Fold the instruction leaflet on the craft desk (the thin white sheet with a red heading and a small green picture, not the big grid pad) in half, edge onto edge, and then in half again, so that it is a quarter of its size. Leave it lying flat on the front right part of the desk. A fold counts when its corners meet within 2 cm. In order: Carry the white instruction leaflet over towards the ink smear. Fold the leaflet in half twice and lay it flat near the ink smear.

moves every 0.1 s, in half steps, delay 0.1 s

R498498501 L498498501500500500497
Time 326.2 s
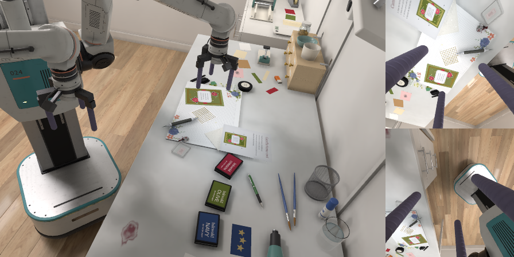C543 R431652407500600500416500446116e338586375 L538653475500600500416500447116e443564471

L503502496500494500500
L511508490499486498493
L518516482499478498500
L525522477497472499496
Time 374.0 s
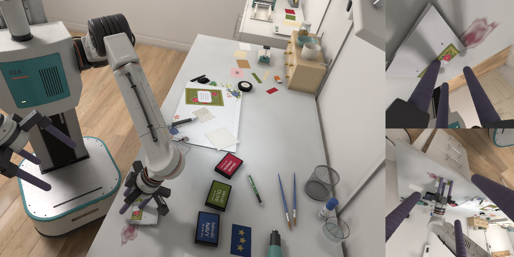C543 R433645359549586514418541540116e306609359 L473699365457590501453478414055e455594438

hold
hold
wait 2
L501518506
L499508507
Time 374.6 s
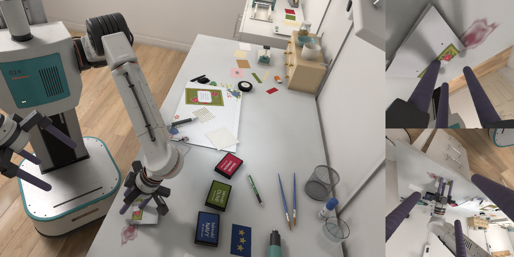C543 R433645359549586514418541540116e306609359 L473699365458591500453479414055e454594438

L497494508
L494478507499500498509
L487454510500500496500
L480432514500500491531
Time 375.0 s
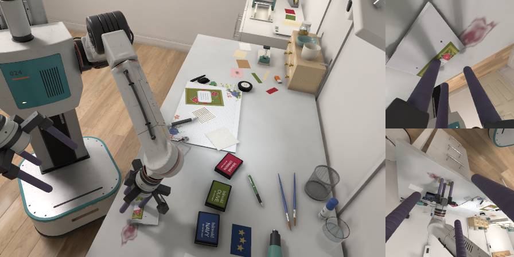C543 R433645358549586514418540540116e306609359 L473697366459591501453480414056e453591440

L472422520499500485500e440448522
L465420523500500482518e427446528
R501500502 L465422525500500482500e445450539
L469430523501500484513e462456542
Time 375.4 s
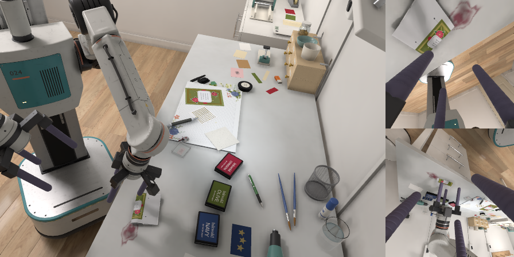C543 R433645358549586514418540540116e306608359 L467681369469595500451484414103e440579446

L476444520500500487500e475468536
L481458516500502491500e489478527
L489476510500502496500e500490513
hold
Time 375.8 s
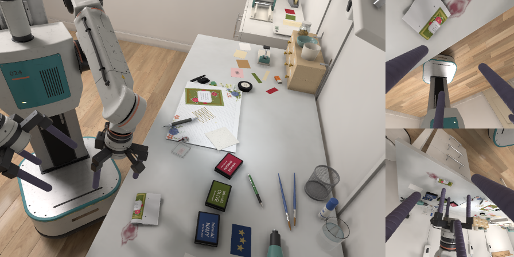C543 R433645358549586514418540540116e306609359 L461668373479598500450489414116e433570456

hold
hold
R499498503
hold
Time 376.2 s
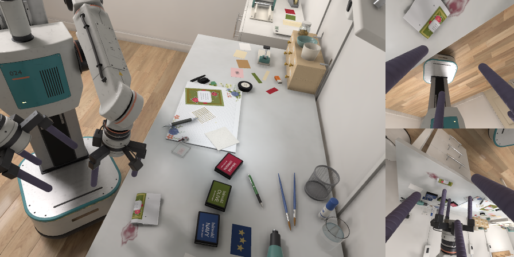C543 R433645358549586514418540540116e306609359 L461667374480598501449490414116e433570457

hold
L501498502
hold
hold
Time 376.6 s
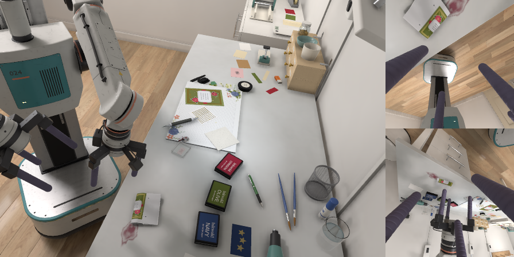C543 R433645358549586514418540540116e306609359 L461667374480598501449490415116e433570457

hold
hold
hold
hold
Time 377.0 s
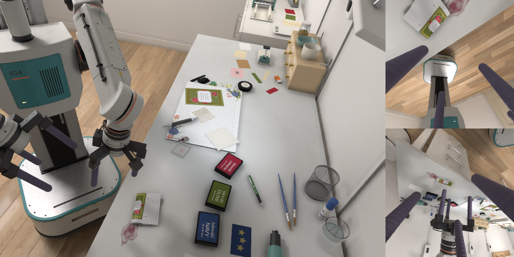C543 R433645358549586514418540540116e306609359 L461667374480598501449490415116e433570457

done
